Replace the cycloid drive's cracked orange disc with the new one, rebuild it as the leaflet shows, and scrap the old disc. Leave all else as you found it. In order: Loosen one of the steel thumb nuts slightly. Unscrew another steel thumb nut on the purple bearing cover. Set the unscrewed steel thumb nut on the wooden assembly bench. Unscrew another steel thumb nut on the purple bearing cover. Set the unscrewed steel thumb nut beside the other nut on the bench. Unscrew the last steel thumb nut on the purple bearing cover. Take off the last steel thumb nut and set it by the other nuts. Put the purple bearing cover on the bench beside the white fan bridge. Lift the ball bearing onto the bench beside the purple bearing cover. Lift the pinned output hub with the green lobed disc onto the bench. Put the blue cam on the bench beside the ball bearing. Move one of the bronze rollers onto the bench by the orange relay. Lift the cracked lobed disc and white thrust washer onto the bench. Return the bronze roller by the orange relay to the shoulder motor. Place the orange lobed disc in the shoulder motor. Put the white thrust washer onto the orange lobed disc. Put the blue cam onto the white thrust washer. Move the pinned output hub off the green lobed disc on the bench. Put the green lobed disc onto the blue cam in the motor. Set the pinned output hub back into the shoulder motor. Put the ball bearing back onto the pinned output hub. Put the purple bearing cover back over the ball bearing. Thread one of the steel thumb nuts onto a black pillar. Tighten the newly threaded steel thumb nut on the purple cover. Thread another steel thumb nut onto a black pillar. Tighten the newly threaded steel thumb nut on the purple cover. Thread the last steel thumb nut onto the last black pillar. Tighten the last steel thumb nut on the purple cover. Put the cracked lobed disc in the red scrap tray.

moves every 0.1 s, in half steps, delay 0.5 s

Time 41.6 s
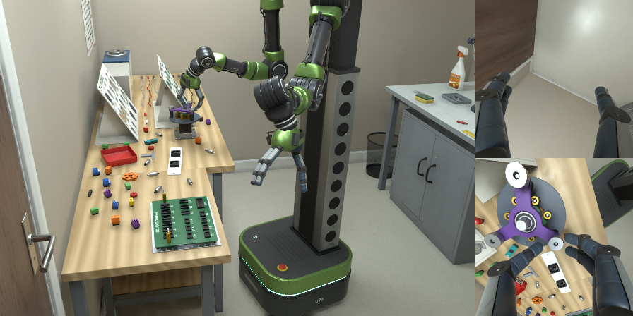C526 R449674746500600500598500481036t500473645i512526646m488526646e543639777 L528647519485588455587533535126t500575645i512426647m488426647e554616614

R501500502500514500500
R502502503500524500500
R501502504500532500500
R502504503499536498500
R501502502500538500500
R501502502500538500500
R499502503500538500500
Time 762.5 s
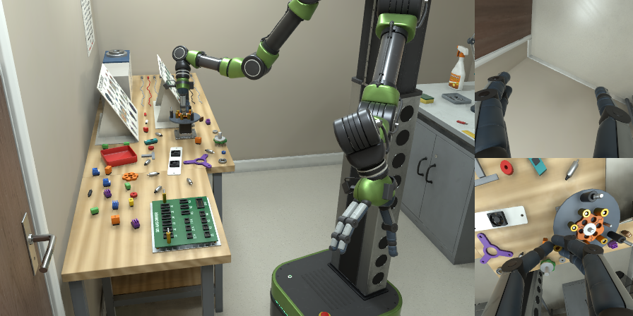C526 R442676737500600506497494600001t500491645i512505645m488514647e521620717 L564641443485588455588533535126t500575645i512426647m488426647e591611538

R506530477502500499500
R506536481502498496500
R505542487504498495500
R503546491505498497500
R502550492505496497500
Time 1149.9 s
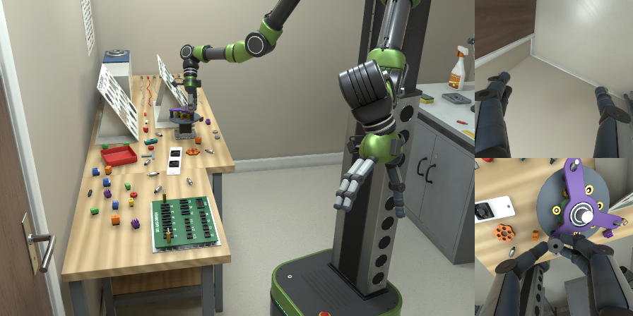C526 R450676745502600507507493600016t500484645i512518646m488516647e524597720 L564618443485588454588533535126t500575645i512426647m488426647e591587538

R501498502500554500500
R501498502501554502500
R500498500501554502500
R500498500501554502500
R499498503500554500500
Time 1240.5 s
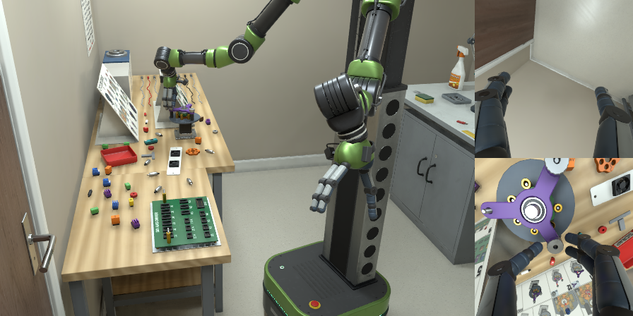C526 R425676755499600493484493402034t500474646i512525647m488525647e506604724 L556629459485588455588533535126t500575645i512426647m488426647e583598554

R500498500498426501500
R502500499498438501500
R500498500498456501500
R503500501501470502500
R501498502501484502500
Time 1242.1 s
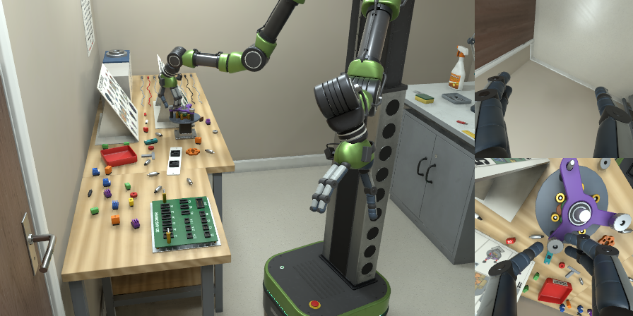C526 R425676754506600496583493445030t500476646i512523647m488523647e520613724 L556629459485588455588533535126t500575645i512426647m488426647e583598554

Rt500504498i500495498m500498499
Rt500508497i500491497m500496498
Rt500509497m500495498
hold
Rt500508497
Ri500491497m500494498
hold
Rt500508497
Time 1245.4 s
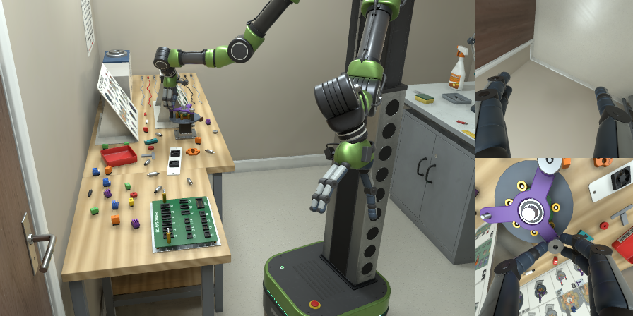C526 R426676755497600494466493406017t500483645i512517647m488517646e505604724 L556629459485588455588533535126t500575645i512426647m488426647e583598554

R504496499500554500500
R506496501500556500500
R504498502499556498500t500506498i500493497m500495498
R503498501499554498500t500504499i500494498m500496499
R504496499500554500500t500505499i500493498
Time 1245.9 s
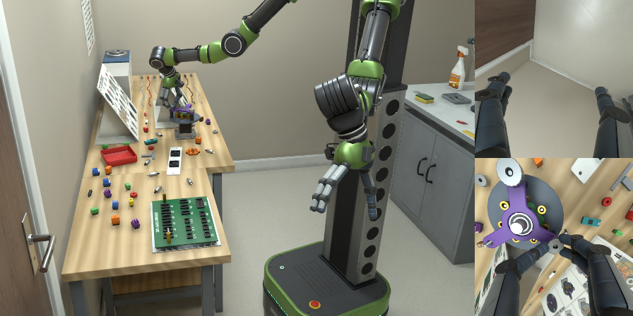C526 R426676755495600495430493429013t500485644i512515647m488515645e499599726 L556629459485588455588533535126t500575645i512426647m488426647e583598554

R504498499500554500500t500506498m500495499
R504498499498554501500t500507497i500492497m500494498
R504498499498554501500t500508497
R504498499498554501500m500494498
R503498498500554500500
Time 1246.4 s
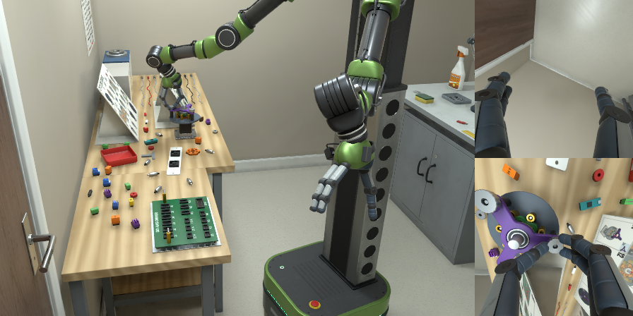C526 R426676755494600498407494464014t500484645i512515647m488515645e493592729 L556629459485588455588533535126t500575645i512426647m488426647e583598554

R503498498500554500500
R502498499500556500500i500492497
R503496501498556501500t500504499i500494498m500496499
R504498499498554501500
R504498499498554501500t500506498
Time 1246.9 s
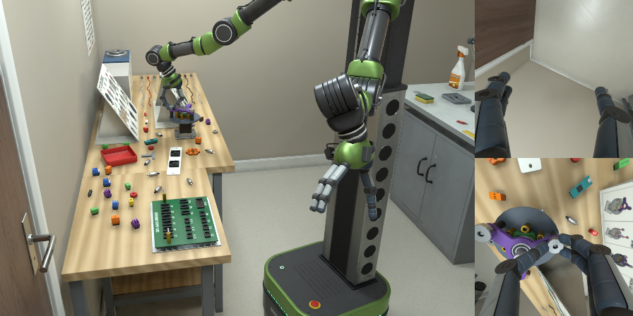C526 R426676754493600501400493506013t500485644i512515647m488515646e490588732 L556629459485588455588533535126t500575645i512426647m488426647e583598554

R502498499500554500500t500507498i500493498m500495498
R502498499500554500500m500494498
R502498499500554500500i500493497
R502498499498554501500t500506498i500494498m500496499
R502498499498554501500t500505498i500495498
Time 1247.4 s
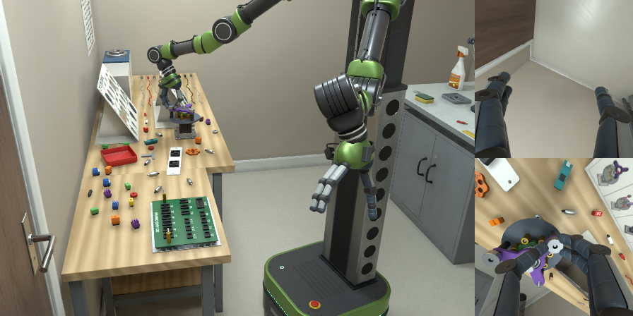C526 R426676754494600504412493547014t500484645i512515647m488515646e490587735 L556629459485588455588533535126t500575645i512426647m488426647e583598554

R503498501498554501500
R502498499500556500500
R502498499500556500500
R500498500500554500500
R500498500499554503500
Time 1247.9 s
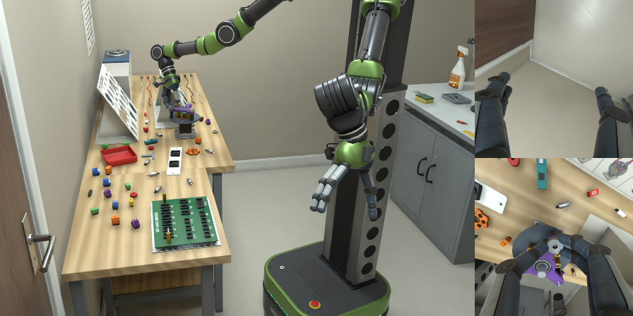C526 R426676754496600506439493579014t500484645i512515647m488515646e494590737 L556629459485588455588533535126t500575645i512426647m488426647e583598554

R500498500499554503500
R500498500501554502500
R500498500500554500500
R500498500500554500500
R500498500498554501500
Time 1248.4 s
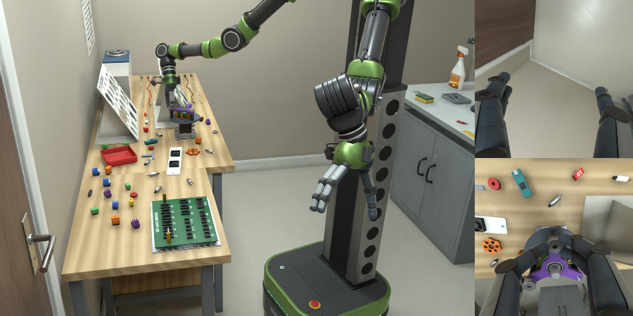C526 R426676754500600507477493597014t500484645i512515647m488515646e499596737 L556629459485588455588533535126t500575645i512426647m488426647e583598554

R500498500501554502500
R500498500501554502500
R500498500501554502500
R501498502498554501500
R501498502500554500500
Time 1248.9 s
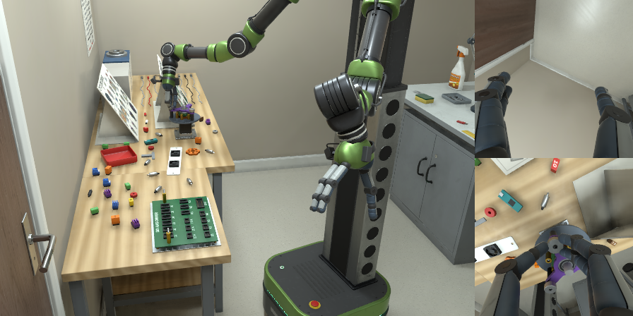C526 R425676754502600507519493598014t500484645i512515647m488515646e506602735 L556629459485588455588533535126t500575645i512426647m488426647e583598554

R500498500500556500500
R500498500501556502500
R501498502501554502500
R501498502501554502500
R501498502500554500500
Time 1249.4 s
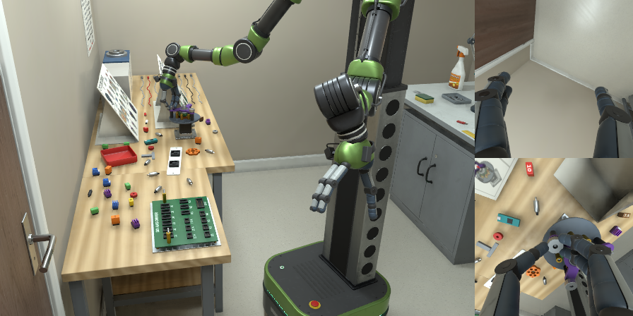C526 R425676754504600505558493581014t500484645i512515647m488515646e512606733 L556629459485588455588533535126t500575645i512426647m488426647e583598554

R499498503500554500500
R499498503500554500500
R501498502501552502500
R501498502501550502500
R501498502501544502500
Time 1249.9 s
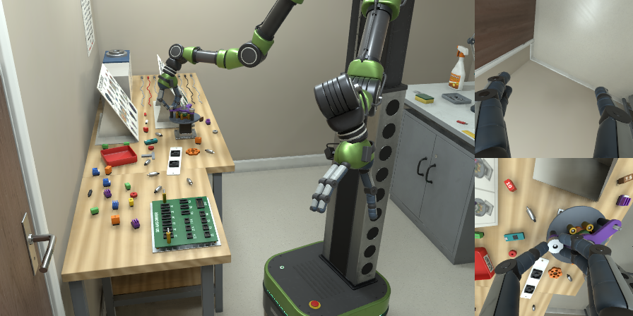C526 R425676754506600503587493549014t500484645i512515647m488515646e517610730 L556629459485588455588533535126t500575645i512426647m488426647e583598554

R501498502500532500500
R501498502500520500500
R501498502500510500500
hold
hold
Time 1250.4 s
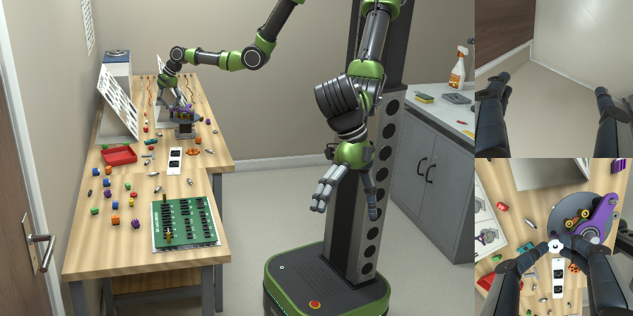C526 R425676754507600500599493511014t500484645i512515647m488515646e520612727 L556629459485588455588533535126t500575645i512426647m488426647e583598554

Rt500505499m500495498
hold
Rt500502499i500497499m500497499
Rt500500499i500499500m500500501
Rt500499500i500502500m500502500
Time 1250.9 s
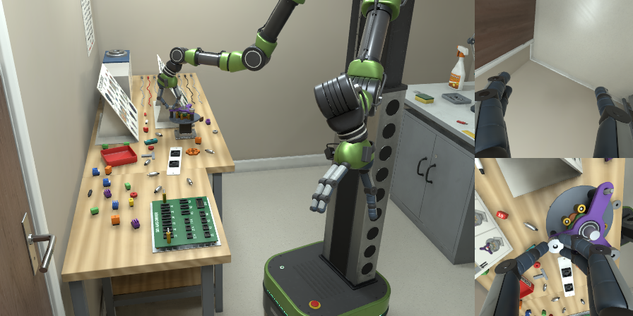C526 R425676754507600499600493499014t500484645i512515647m488515646e520613726 L556629459485588455588533535126t500575645i512426647m488426647e583598554

Rt500497500i500503500m500503500
Rt500496500i500504500m500504500
Rt500492500i500508500m500508500
hold
hold
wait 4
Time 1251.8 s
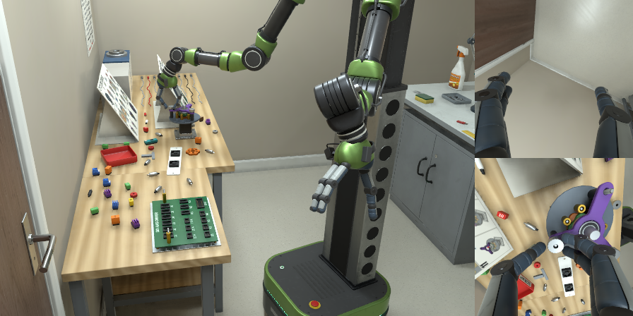C526 R425676754507600500600493499028t500477645i512522647m488522647e520613726 L556629459485588455588533535126t500575645i512426647m488426647e583598554

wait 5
R501500502500492500500
R501500502500484500500
R503498501500470500500
R503498501500456500500
R504498499500440500500
R503498501500428500500
R504498499500418500500
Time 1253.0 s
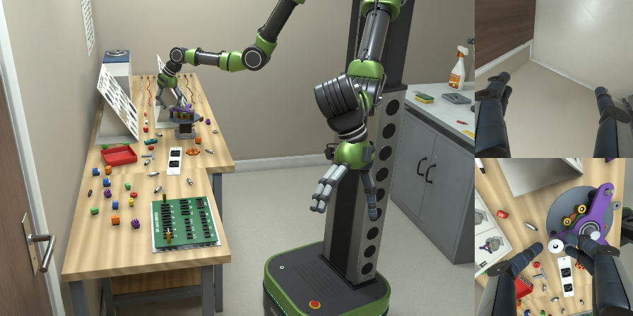C526 R425676754507600500600493501034t500474645i512525647m488525647e520613726 L556629459485588455588533535126t500575645i512426647m488426647e583598554

R502498499498412501500
R503500498497410499500
R503498501498410501500
R506498501500410500500
R506498501500410500500
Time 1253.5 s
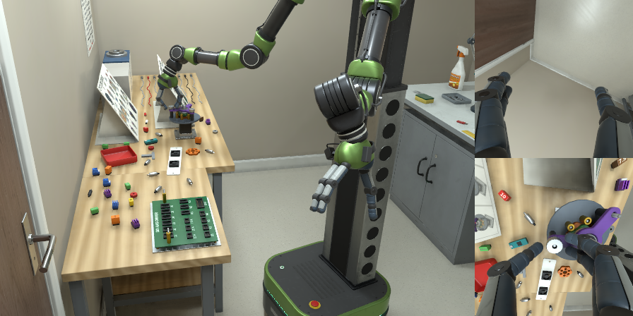C526 R425676754506600503591493541034t500474645i512525647m488525647e518611728 L556629459485588455588533535126t500575645i512426647m488426647e583598554

R503498501499408498500
R503498501499408498500
R503498501499408498500
R504498499500410500500
R506498501500410500500
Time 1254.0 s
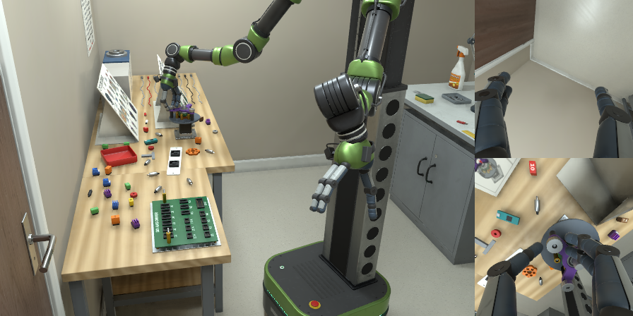C526 R426676754503600507543493590034t500474645i512525647m488525647e511606733 L556629459485588455588533535126t500575645i512426647m488426647e583598554

R506496501500410500500
R504496502499410498500
R503496501499410498500
R503498501500408500500
R506498501500408500500
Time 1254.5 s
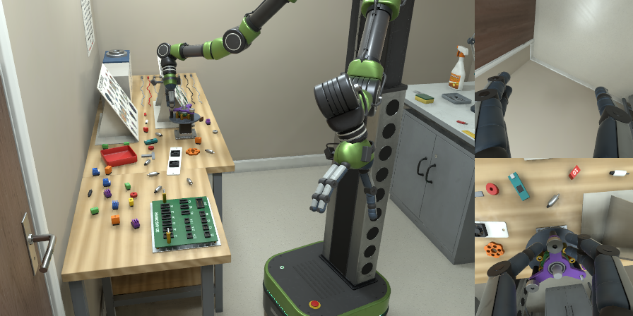C526 R426676754498600507473493596034t500474645i512525647m488525647e501598736 L556629459485588455588533535126t500575645i512426647m488426647e583598554

R506498501500408500500
R504496502502410499500
R502496503502410499500
R505498507502410499500t500500501
R502498503500408500500
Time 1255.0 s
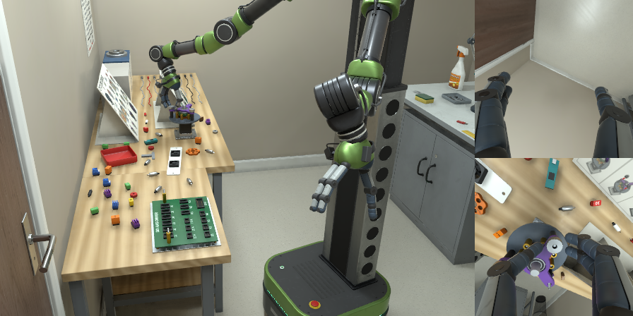C526 R426676754494600504417493556034t500474645i512525647m488525647e492588736 L556629459485588455588533535126t500575645i512426647m488426647e583598554

R501500502500408500500
R501500502501408502500
R502500503501410502500
R501500502500410500500
R499500503500410500500
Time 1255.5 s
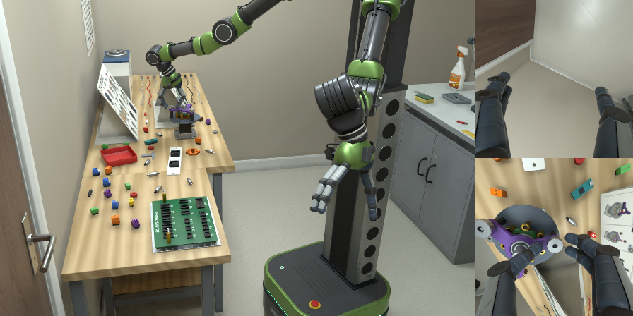C526 R426676755493600499401493489034t500474645i512525647m488525647e490588732 L556629459485588455588533535126t500575645i512426647m488426647e583598554

R499500503501412502500
R499500503501416502500
R501498502501428502500
R503498501501440502500
R503498501501456502500
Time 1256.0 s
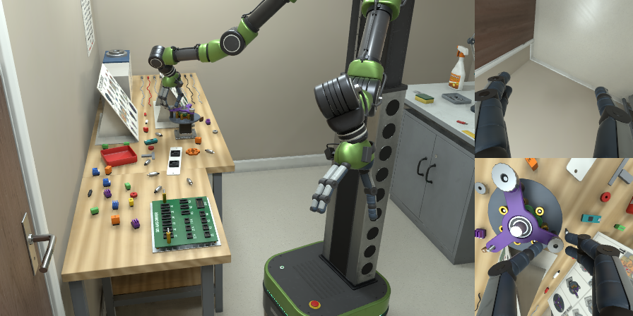C526 R426676755496600495432493427034t500474646i512525647m488525647e498597727 L556629459485588455588533535126t500575645i512426647m488426647e583598554

R503500501500470500500
R500500500500484500500
hold
hold
R501498502
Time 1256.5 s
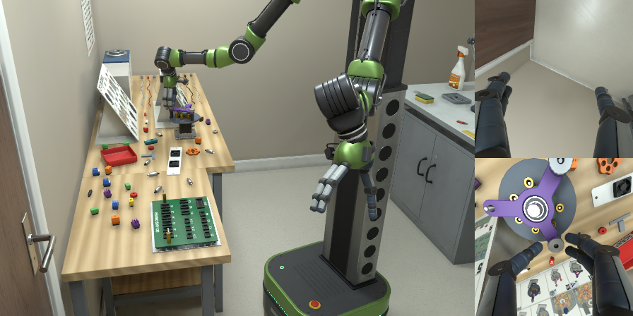C526 R426676755499600493483493402034t500474646i512525647m488525647e506605724 L556629459485588455588533535126t500575645i512426647m488426647e583598554

hold
Rt500505500i500495500m500496500
Rt500506500i500494500m500495500
Rt500506500i500494500m500495500
Rt500506500i500494500m500495500
Rt500506500i500494500m500495500
Rt500506500i500499500m500495500
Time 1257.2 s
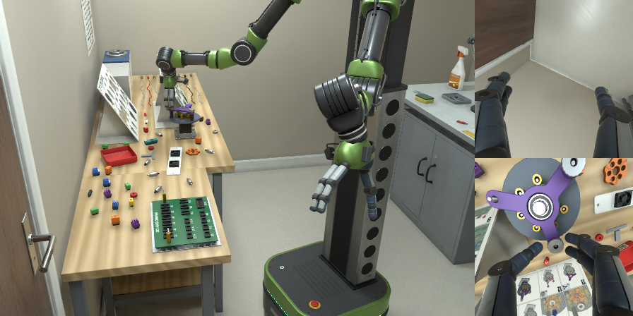C526 R425676755500600493493493400034t500474646i512525647m488525647e508606723 L556629459485588455588533535126t500575645i512426647m488426647e583598554

Rt500504498i500496498m500497499
Rt500512495i500489496m500491497
Rt500516492i500486494m500488495
Rt500515493i500487495
Ri500486496m500488496
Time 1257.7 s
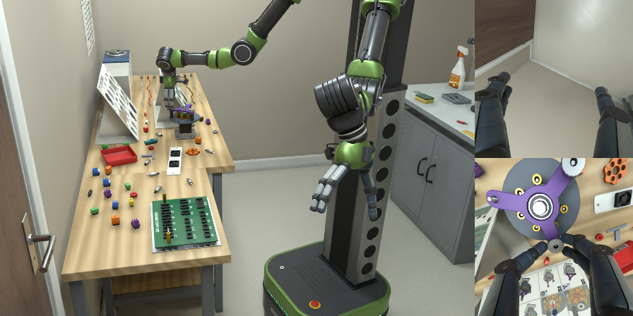C526 R425676755499600493493493400020t500482646i512519647m488519647e508606723 L556629459485588455588533535126t500575645i512426647m488426647e583598554

Rt500514494
hold
R503498501500506500500
R503498501500514500500
R504498499500528500500
R504498499500538500500
R503498501500548500500
R503498501500552500500
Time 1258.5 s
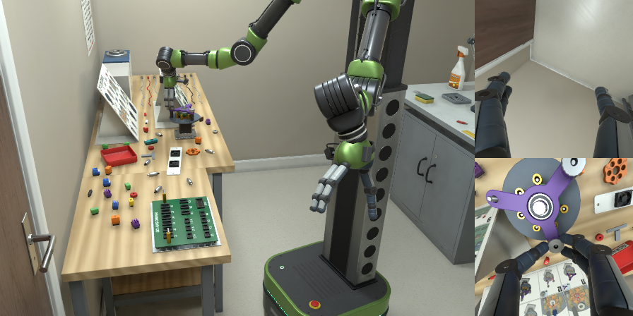C526 R425676755499600493493493400016t500484645i512517647m488517646e508606723 L556629459485588455588533535126t500575645i512426647m488426647e583598554

R504498502500554500500
R504498502500554500500
R504498502500554500500
R503498501500554500500t500515494i500486495
R503498501500554500500t500512495i500488495m500492497
